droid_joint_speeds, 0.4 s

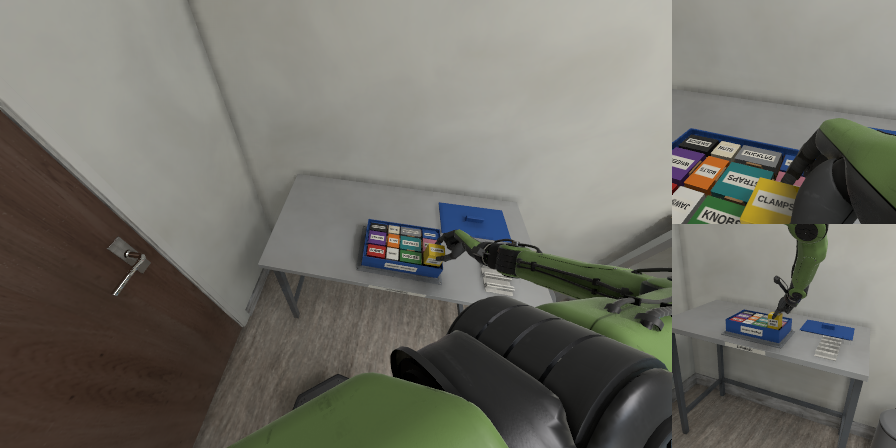R joints -42 69 82 7 115, 354 -514 134, 32 43 -84, 81 -58 1, 27, tips 15 17 124, 15 74 125, 6 45 66, -10 42 59. Torso joints 881. Base. Head -25 52. Camera 118 -32 810, 56 -26 -79, -42 -91 0

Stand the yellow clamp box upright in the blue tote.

[-0.01, 0.01, 0.00, 0.00, 0.01, 0.88, 0.000, 0.000, 0.000, 0.000, 0.000, 0.000, 0.000, 0.000, 0.000, 0.000, 0.000, 0.000, -0.016, 0.000, 0.000, 0.000, 0.00, 0.00]
